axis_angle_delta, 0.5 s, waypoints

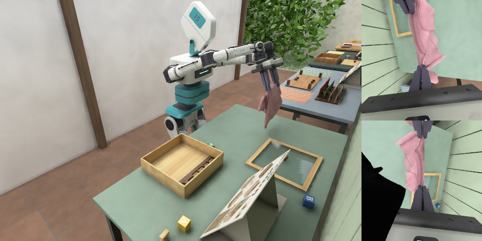R 619 23 337, 42 -3 -91, 90 -6 42, 3. L 615 189 317, 42 2 -91, -91 -4 -42, 3. Base. Camera 1051 -1226 801, -60 64 -48, 74 67 -3

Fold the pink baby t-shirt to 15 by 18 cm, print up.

right position: 0.3 5.2 -3.6; rotation: 0.03 -0.44 0.90 3.4; gripper: 0.1
left position: 0.3 4.5 -3.7; rotation: 0.09 -0.87 0.49 1.4; gripper: 0.1
base: 0.0 0.0 0.0
